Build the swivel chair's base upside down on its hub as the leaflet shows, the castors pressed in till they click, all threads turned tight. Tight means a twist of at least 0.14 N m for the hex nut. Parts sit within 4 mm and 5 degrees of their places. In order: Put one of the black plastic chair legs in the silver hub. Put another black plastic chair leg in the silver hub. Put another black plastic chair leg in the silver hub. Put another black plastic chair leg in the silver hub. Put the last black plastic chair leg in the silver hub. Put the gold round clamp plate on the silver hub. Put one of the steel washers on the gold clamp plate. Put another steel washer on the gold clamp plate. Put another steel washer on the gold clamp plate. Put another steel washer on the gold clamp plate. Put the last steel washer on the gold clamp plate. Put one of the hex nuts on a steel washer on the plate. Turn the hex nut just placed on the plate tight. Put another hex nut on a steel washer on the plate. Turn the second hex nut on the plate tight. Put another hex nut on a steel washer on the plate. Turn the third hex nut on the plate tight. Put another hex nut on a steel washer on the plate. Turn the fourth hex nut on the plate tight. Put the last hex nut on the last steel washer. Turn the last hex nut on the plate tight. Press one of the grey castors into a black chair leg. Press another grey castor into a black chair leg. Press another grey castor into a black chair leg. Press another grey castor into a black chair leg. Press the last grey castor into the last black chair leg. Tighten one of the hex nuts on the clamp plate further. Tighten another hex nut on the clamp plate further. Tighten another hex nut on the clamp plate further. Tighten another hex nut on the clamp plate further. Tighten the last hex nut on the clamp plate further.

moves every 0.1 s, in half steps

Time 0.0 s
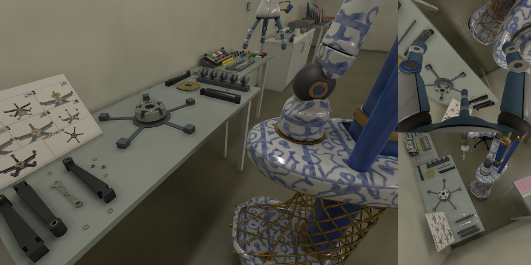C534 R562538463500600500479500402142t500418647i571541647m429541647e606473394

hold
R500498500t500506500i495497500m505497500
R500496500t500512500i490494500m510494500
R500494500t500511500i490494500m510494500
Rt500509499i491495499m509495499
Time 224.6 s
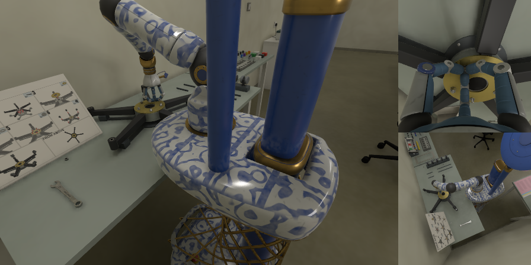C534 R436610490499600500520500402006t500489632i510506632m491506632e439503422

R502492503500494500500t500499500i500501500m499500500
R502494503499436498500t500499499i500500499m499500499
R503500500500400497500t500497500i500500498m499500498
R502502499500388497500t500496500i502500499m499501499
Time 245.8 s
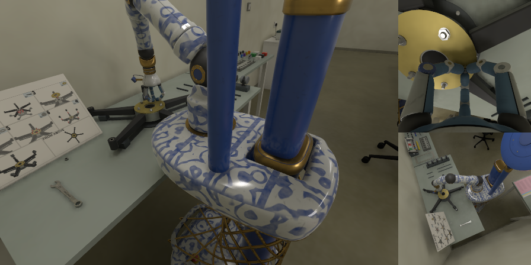C534 R436610490500600500561500580007t500489632i511506633m490506632e454492432

R501500502500512500500
hold
hold
Rt500512490i482490485m516490485
Rt500500499i499500500m501500500
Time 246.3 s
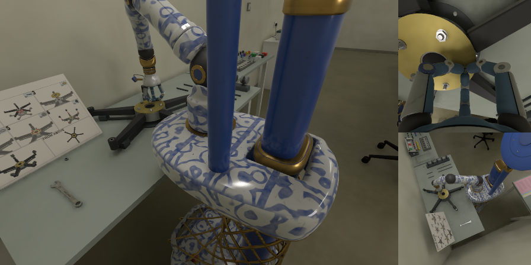C534 R436610490500600500564500577007t500489632i511506633m490506632e454492432

Rt500499500i501500500m499500500
R500500500t500498500i501501500m498501500
Rt500498500i502502500m498502500
Rt500497500i503502500m497502500
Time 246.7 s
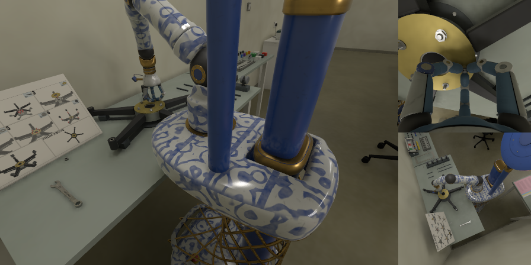C534 R436610490500600500565500576012t500487632i513507633m488507633e453493432

Rt500494500i504503500m496502500
Rt500496500i503502500
Ri501501500
hold
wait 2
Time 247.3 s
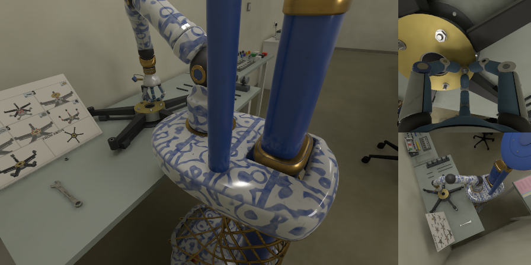C534 R436610490500600500565500576020t500482632i516509633m485509633e453493432

R500480500t500498500i502501500m498501500
R497462495500498500500
R480454472500484500500
R460460450500468500500
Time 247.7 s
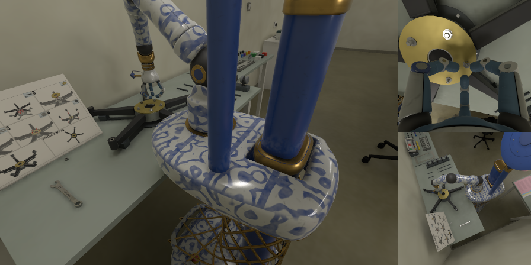C534 R436605489500600500563500577023t500481632i517510633m483510633e454488428

R442474428500460500500
R434488417500458500500
R430498412499456498500
R430504412499454498500
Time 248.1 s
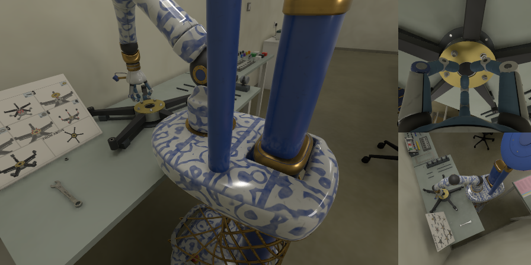C534 R422600472500600500534500594024t500480632i517510633m483510633e452483418

R429506413500454500500
R430508412500456500500
R430508412500456500500
R429510413500456500500
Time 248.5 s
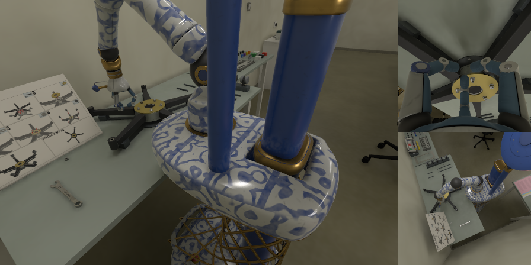C534 R407602453500600501502499600024t500480632i517510633m483510633e448483410

R429510413500456500500
R430510412500454500500
R430508412498454501500
R430508412498456501500
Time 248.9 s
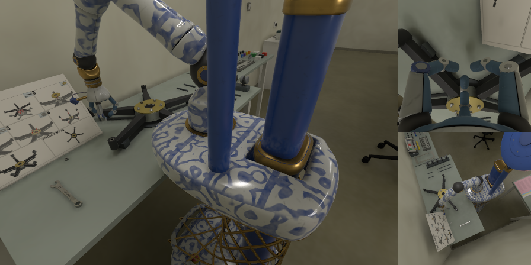C534 R392604435500600501469500595024t500480632i517510633m483510633e442486402

R429508413500456500500
R429512413500456500500
R430512415500456500500
R432516414500456500500
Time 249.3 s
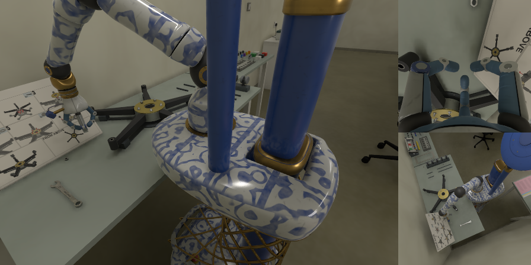C534 R377606416501600501440500580024t500480632i517510633m483510633e436492395

R432522414498454501500
R434530417498456501500
R449542435500462500500
R467550457500472500500
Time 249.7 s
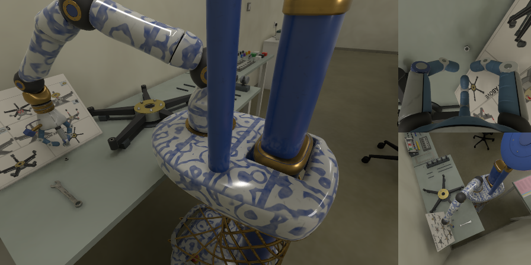C534 R364613400501600501419500558024t500480632i517510633m483510633e429503389

R483546480498484501500
R494536495
R500520500
hold
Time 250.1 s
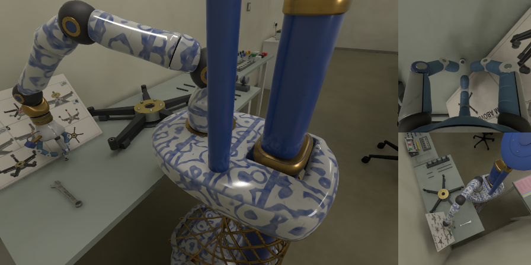C534 R362621397501600500415501552024t500480632i517510633m483510633e427509389

R501500502
hold
hold
hold
R502506499501496502500
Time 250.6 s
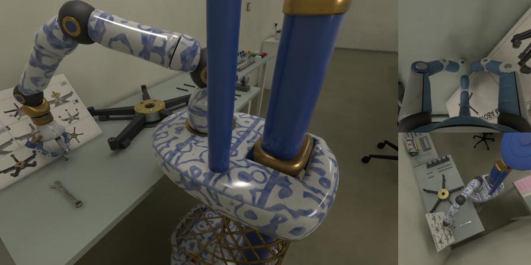C534 R362621397501600500415500552024t500480632i517510633m483510633e427509389

R508518497501488502500
R509526496500486500500
R504530499
R500528500
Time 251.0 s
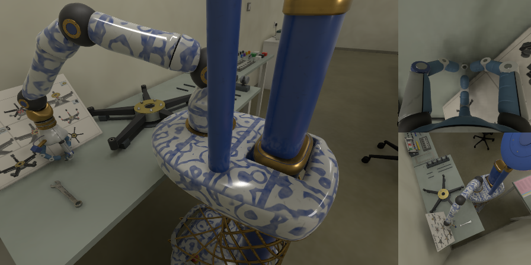C534 R363625397500600500411500546024t500480632i517510633m483510633e426511389

R500526500
R502518499
R500510500
R501506502t500505501i496498501m504498501
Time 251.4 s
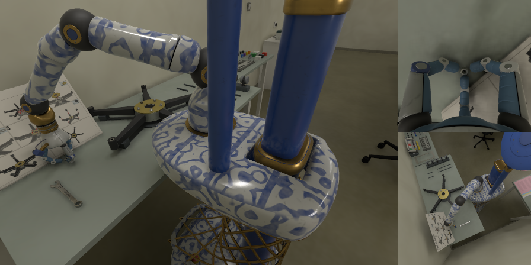C534 R363628396500600500411500546023t500481632i517510632m483510632e425513389

R501504502
R501502502
Rt500503500i496498500m504497500
R500502500t500503500i496498500m504497500
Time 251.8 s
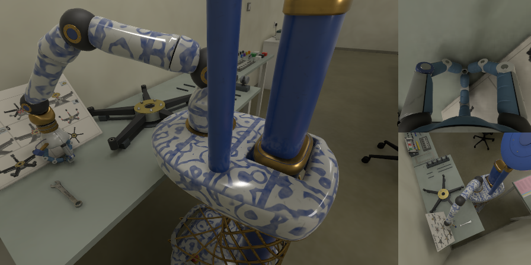C534 R363628397500600500411500546013t500486632i513507632m487508632e425513389

Rt500504500i496498500m504497500
Rt500499500i499500500m501500500
Rt500501498i497498497m503498497
Rt500502497i495497496m505497496
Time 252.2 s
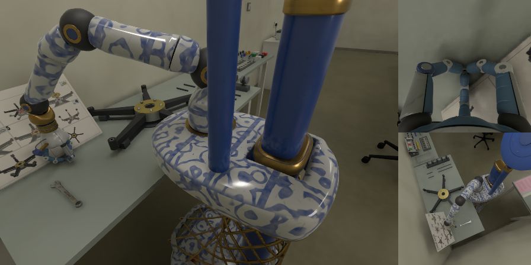C534 R363628397500600500411500546010t500487632i511507632m489506632e425513389

R500500500i496497497
Ri496498498m504498498
Rt500502499
hold
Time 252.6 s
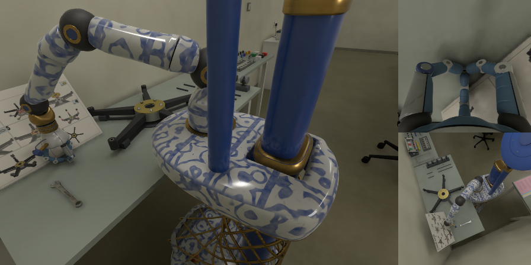C534 R363628396500600500411500546009t500487631i511506632m489506632e425513389

hold
R501482502500496500500
R505464504500490500500
R518450519500466500500
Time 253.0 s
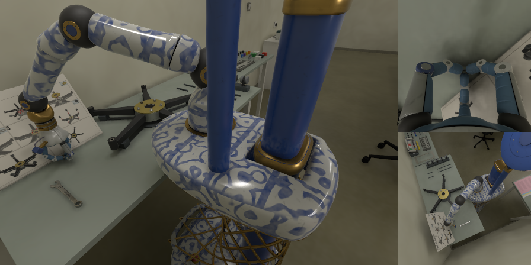C534 R363626397500600500410500545009t500487631i511506632m489506632e426510389

R531448537500438500500
R544452555500420500500
R553460565500414497500
R557466570500412497500
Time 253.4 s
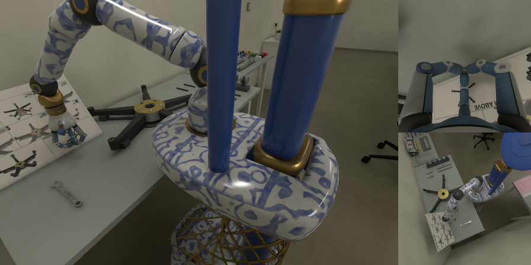C534 R372615407499600500400499492009t500487631i511506632m489506632e433498400

R558470572500412497500
R559472573500412497500
R559474573500410497500
R559476573500410497500
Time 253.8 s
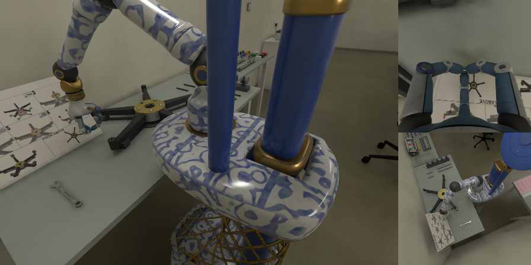C534 R384609422499600501425500434009t500487631i511506632m489506632e443490414

R561478572500412497500
R560478570499412498500
R558478572499412498500
R559478573500410497500
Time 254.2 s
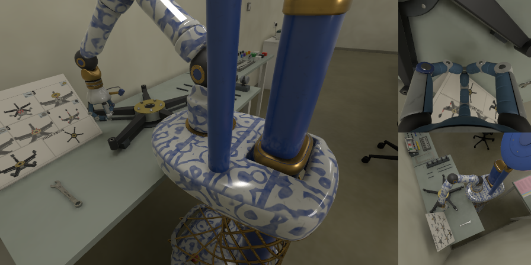C534 R396604438499600500480500402009t500487631i511506632m489506632e455486427

R559478573500410497500
R561480572499410498500
R559482573500412500500
R559488573500412500500
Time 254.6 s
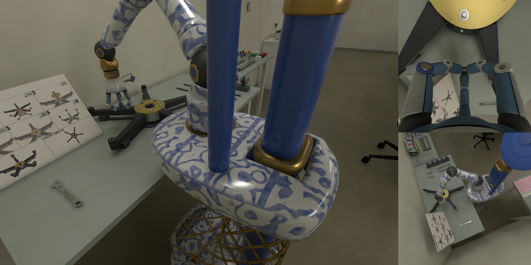C534 R409600453500600500543500410009t500487631i511506632m489506632e469484438

R558494572500412500500
R551506562500420497500
R540518550500434497500i497497497m504498497
R522528528500458500500
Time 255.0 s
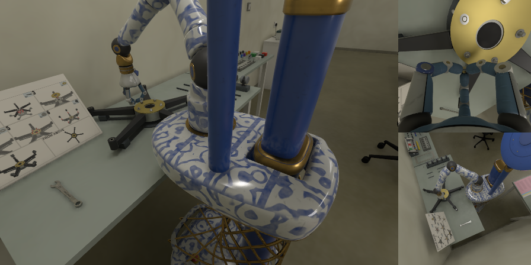C534 R419601466500600500585500448009t500487631i511506632m489506632e480487446

R509530509500482500500
R502518499500494500500
R499506498
hold
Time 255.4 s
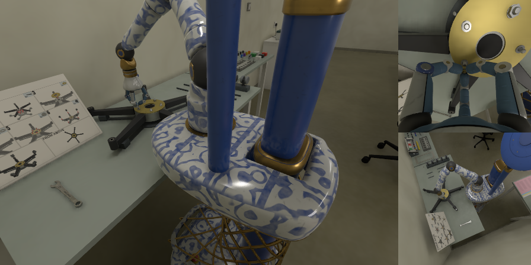C534 R421605468500600500590500455009t500487631i511505631m490506631e481490448

hold
hold
R501504502
R500508503
R500510503
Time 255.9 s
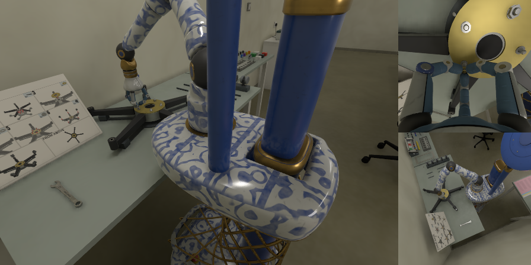C534 R421606468500600500589500455009t500487631i511505631m490506631e480491449

R501508502
R501506502
R500506500
R500506500
